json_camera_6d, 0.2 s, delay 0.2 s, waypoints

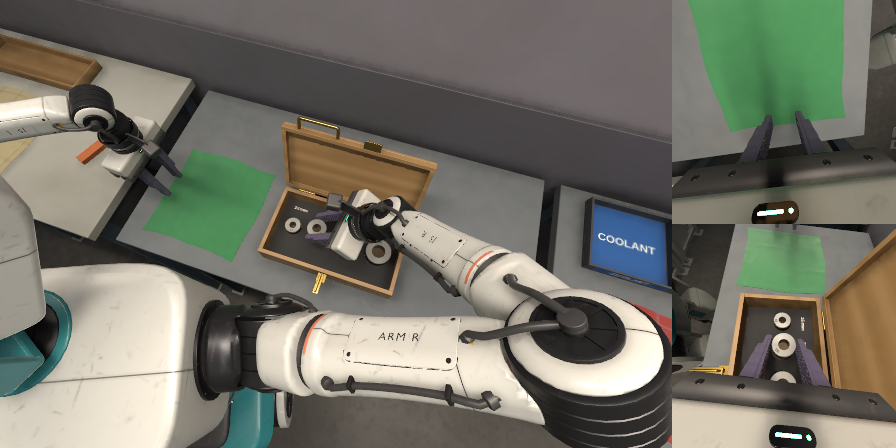R -41 9 706, -53 5 84, 42 -85 32, 44. L -413 -104 780, 2 36 93, -34 88 -34, 42. Base. Camera 725, -1 -36 -93
{"right": {"position": [-0.041, 0.009, 0.706], "rotation": [-0.732, -0.529, -0.430, 0.423, -0.847, 0.322], "gripper": 0.044}, "left": {"position": [-0.413, -0.104, 0.780], "rotation": [0.941, 0.308, -0.140, -0.338, 0.879, -0.337], "gripper": 0.042}, "base": [0.000, 0.000, 0.000]}

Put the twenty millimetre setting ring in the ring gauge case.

{"right": {"position": [-0.041, 0.011, 0.712], "rotation": [-0.733, -0.529, -0.428, 0.424, -0.847, 0.321], "gripper": 0.033}, "left": {"position": [-0.414, -0.105, 0.781], "rotation": [0.941, 0.309, -0.138, -0.338, 0.880, -0.334], "gripper": 0.042}, "base": [0.000, 0.000, 0.000]}
